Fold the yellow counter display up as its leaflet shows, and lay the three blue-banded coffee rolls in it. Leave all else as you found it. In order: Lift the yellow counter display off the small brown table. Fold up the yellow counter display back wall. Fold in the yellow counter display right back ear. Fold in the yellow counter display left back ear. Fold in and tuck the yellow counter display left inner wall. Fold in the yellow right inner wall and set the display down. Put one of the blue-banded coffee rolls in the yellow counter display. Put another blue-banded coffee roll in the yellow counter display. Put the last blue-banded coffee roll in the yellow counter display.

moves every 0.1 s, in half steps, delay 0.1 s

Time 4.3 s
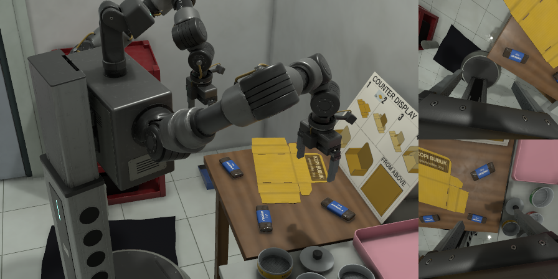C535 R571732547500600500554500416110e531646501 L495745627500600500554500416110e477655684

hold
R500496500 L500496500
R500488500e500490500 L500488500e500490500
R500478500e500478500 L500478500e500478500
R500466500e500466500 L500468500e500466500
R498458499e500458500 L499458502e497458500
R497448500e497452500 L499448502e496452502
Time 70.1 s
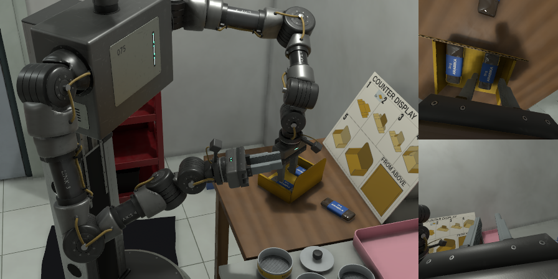C535 R544704520597478500498490401030e423747497 L560770588500600500428500430045e565673641

L533416479e505442489
L556446464502500501509e503458465
L577484450
L590514442500502500521
L585548448
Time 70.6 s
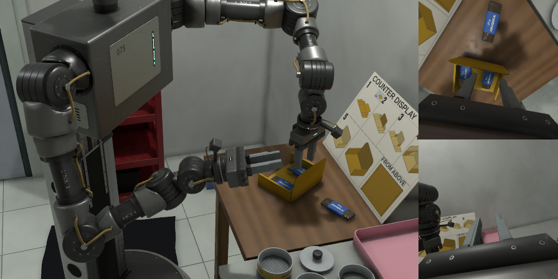C535 R543704520597478500498490401030e423747497 L573755580500600500428500430058e566660636

L576562457
L555558473498502499500
L535544483500504497500
L516524492
L504510498
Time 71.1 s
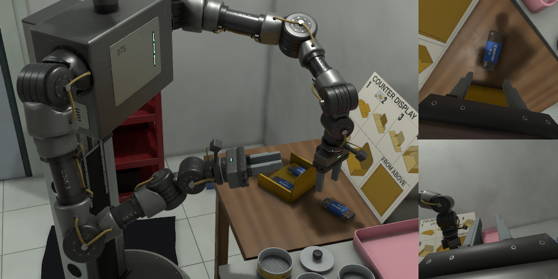C535 R544704520597478500498490401030e423747497 L588768571500600500427500432066e563670618

hold
hold
hold
L501518498
L501538498
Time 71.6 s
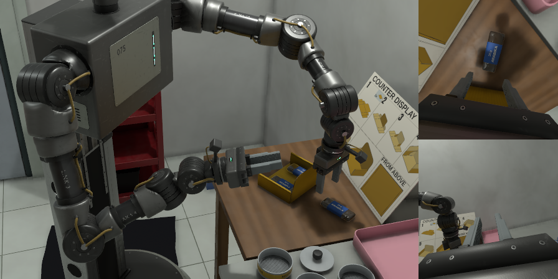C535 R544704520597478500498490401030e423747497 L588768571500600500427500432066e563670619

L501558498
L501564498500498500500
L500556500
L500536500
L500516500
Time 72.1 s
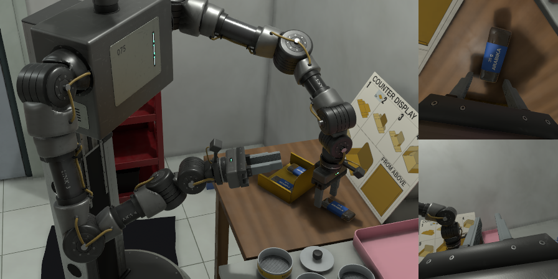C535 R544704520597478500498490401030e423747497 L589782571500600500427500431066e560680614

hold
hold
L500500500500500500466
hold
hold
L500500500
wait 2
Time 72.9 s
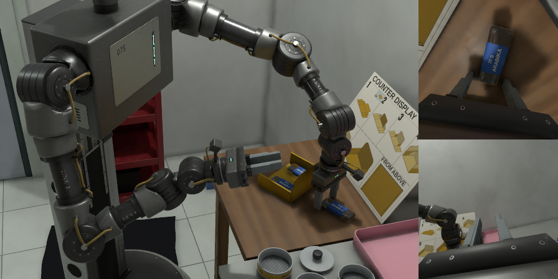C535 R544704520597478500498490401030e423747497 L589784571500600500427500432066e559681614

hold
L500500500
hold
hold
hold
L500500500500500500490
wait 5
L500486500
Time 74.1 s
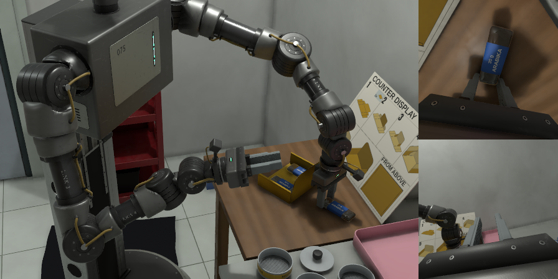C535 R544704520597478500498490401030e423747497 L589784571500600500427500432039e559681614

L500470500e510472507
L500444500
L498428503
L492416511500502500500
L481416523500504503500
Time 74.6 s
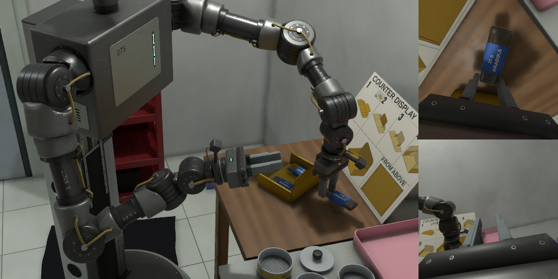C535 R544704520597478500498490401030e423747497 L589772571501600500427500432039e562674617

L468422541500508503500
L456432557499508504500e515446581
L441448571498506506500
L432462579497502508500
L426478584498498506500
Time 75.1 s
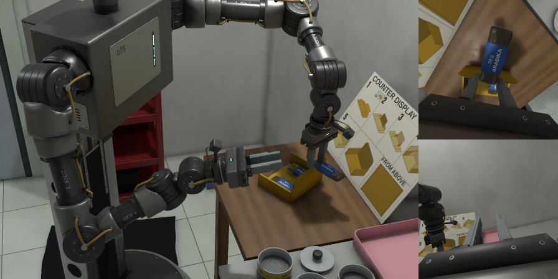C535 R544704520597477500498490401030e423747497 L578754584498600499423498436039e566660635

L424488583498494503500
L428492578500490500500
L431494574504490498500e489494566
L445494559505492496500e492492544
L464496538e494494528
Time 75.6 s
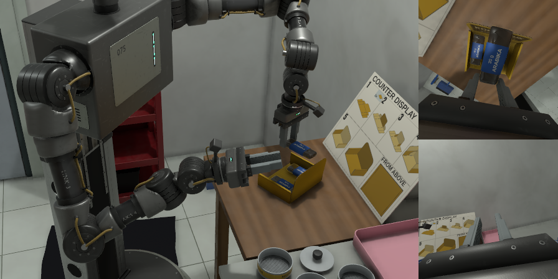C535 R544704520597478500498490401030e423747497 L560751604499600499428498431039e564659659

L483498520503498500500
hold
hold
hold
hold
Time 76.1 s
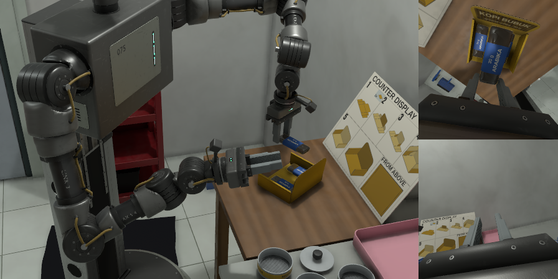C535 R544704520597478500498490401030e423747497 L557751608500600500429500430039e563658663

L498520499
L498546499
L500574500
L500594500
L500602500
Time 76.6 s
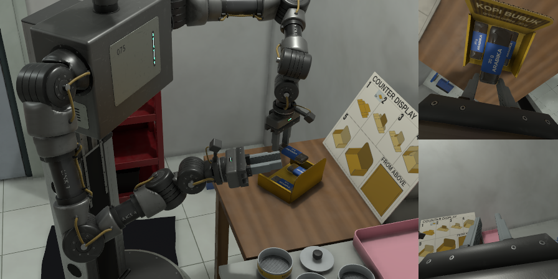C535 R544704520597478500498490401030e423747497 L557762607499600501429500430039e563664661

L499598502498502499500e494560488
L500578500e494548488
L502558497e495534489
L504532495
L505512496498500499510
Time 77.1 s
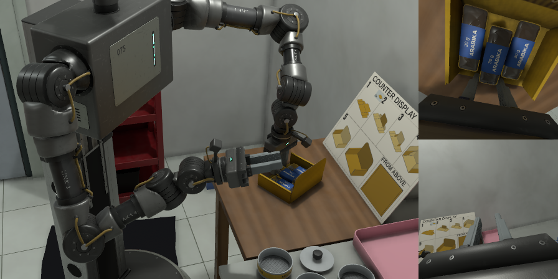C535 R544704520597478500498490401030e423747497 L557782607499600500428500431039e562678658

L502502497500500500506
L501500498
hold
L500500500
hold
hold
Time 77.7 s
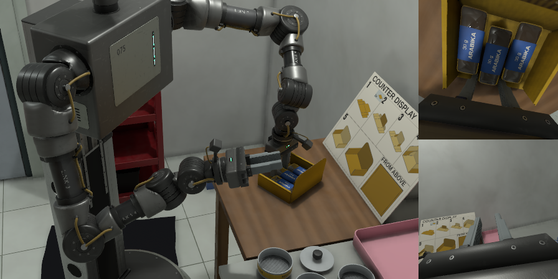C535 R544704520597478500498490401030e423747497 L558783607500600500428500431045e562679657

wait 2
L500488500
L500470500
L501442498498498496500
L504420498498498493500
L514400495495500484500e505438521
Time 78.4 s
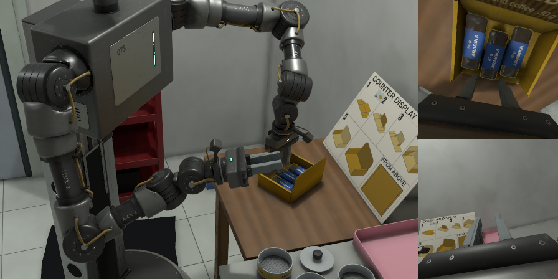C535 R544704520597478500498490401030e423747497 L558775607501600499429500430045e562675658

L523390492490500473508e502430524
L528392489487500463500
L532398486487500461515
L528422489489500467500
L520448493492500477500e500466500
